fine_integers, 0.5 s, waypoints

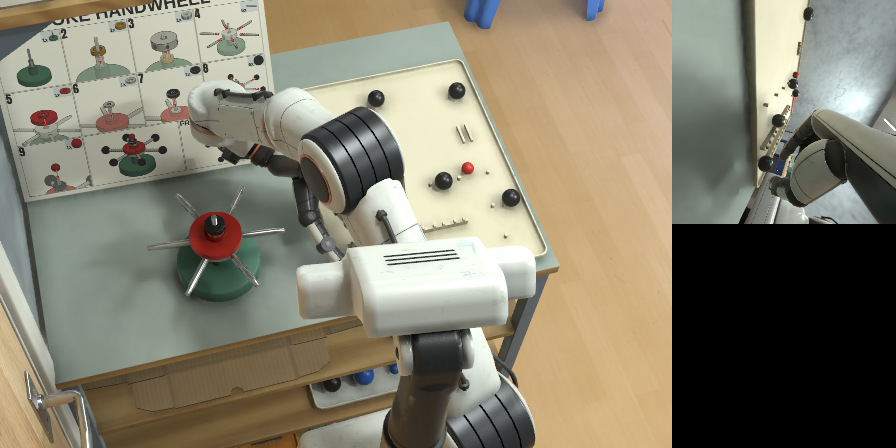R 440 21 951, -87 -9 -49, 10 -99 0, 18, tips 21 39 177, 22 94 178, 9 62 105, -14 57 94, -30 55 84. Base. Camera -352 344 2333, 51 -19 -84, -30 -95 3
44016,2062,95086,26658,1316,-15522,1809,2148,3873,17702,2159,9415,17843,916,6208,10512,-1389,5742,9387,-3049,5526,8424,0,0,0

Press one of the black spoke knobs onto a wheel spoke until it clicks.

44205,2417,93113,26802,1248,-15339,1800,2136,3876,17704,2135,9339,17836,904,6235,10467,-1394,5769,9329,-2997,5525,8406,27,2,-6
